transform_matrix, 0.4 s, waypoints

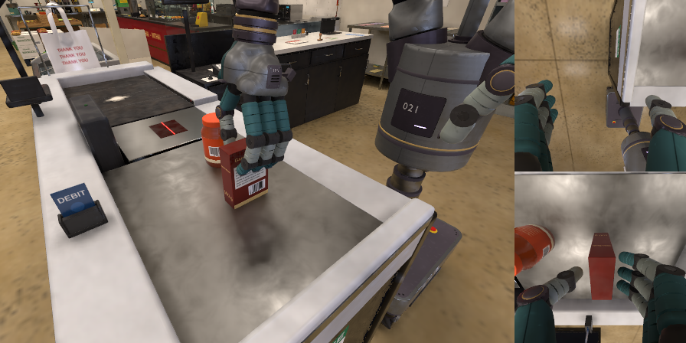R 833 -95 137, 17 0 -99, 0 100 0, 78, tips 0 -54 232, 37 52 235, 0 52 235, -37 52 235. L 699 369 285, 0 0 -100, 0 -100 0, 202, tips 0 120 232, 37 -117 234, 0 -117 234, -37 -117 234. Camera 1121 344 441, -49 -66 -57, -79 61 -1
right matrix: -0.986 0.002 0.166 0.833 0.002 1.000 -0.003 -0.095 -0.167 -0.003 -0.986 0.137; gripper: 0.078; thumb: 0.000 -0.054 0.232; index: 0.037 0.052 0.235; middle: 0.000 0.052 0.235; ring: -0.037 0.052 0.235
left matrix: 1.000 0.000 -0.001 0.699 0.000 -1.000 -0.001 0.369 -0.001 0.001 -1.000 0.285; gripper: 0.202; thumb: 0.000 0.120 0.232; index: 0.037 -0.117 0.234; middle: 0.000 -0.117 0.234; ring: -0.037 -0.117 0.234

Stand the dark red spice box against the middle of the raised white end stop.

right matrix: -0.985 0.002 0.175 0.834 0.002 1.000 -0.001 -0.095 -0.175 -0.001 -0.985 0.133; thumb: 0.000 -0.055 0.232; index: 0.037 0.051 0.235; middle: 0.000 0.051 0.235; ring: -0.037 0.051 0.235
left matrix: 1.000 0.000 -0.001 0.698 0.000 -1.000 0.000 0.369 -0.001 0.000 -1.000 0.285
